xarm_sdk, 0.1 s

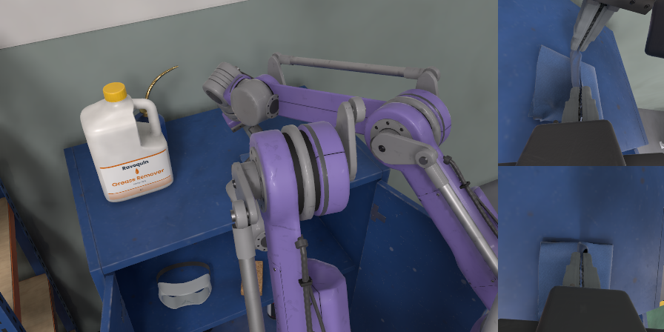R 660 -37 969, 24 -40 -88, -8 -91 40, 2. L 564 -24 970, 72 -51 -47, -6 -73 69, 2. Camera -190 335 1680, 70 -29 -65, -40 -92 -3
right.set_servo_cartesian([660.5, -37.4, 968.5, 155.8, -14.4, 1.2])
right.set_gripper_position(26)
left.set_servo_cartesian([564.3, -24.4, 969.8, 124.6, -33.7, 34.1])
left.set_gripper_position(21)

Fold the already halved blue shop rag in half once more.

right.set_servo_cartesian([661.3, -29.6, 959.3, 155.1, -14.6, 1.2])
right.set_gripper_position(31)
left.set_servo_cartesian([564.0, -16.0, 959.7, 123.3, -32.7, 34.8])
left.set_gripper_position(0)
